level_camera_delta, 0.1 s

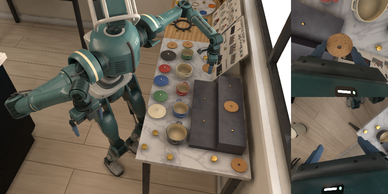R -226 866 611, 0 100 0, 68 0 73, 110. L 403 1068 1188, 0 100 1, 8 -1 100, 78. Base. Camera 1216, 1 75 66, 100 -1 0

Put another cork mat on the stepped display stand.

R500500500 L509500455499506500498 B500500500
